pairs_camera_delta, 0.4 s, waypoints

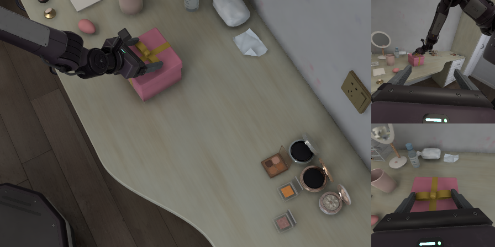R -107 -191 1449, 59 -22 78, 66 68 -31, 91. L -677 -200 1302, 98 21 -3, -20 86 -47, 110. Camera 1374, -2 -40 -92

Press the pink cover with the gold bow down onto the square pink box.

R: position x=+0 y=+2 z=+5 grip=-10 | L: position x=+0 y=+0 z=+0 rotation rx=+0.1 ry=+0.0 rz=+0.0
